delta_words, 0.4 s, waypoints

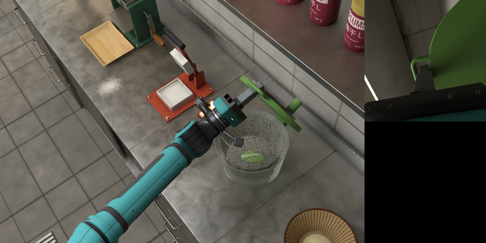R 78 943 730, 82 -34 45, 28 94 20, 0. Camera 2164, -11 82 56, 99 13 0

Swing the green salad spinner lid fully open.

R right 15 up 9 away 9 tipnear 2 tipleft 3 open 17
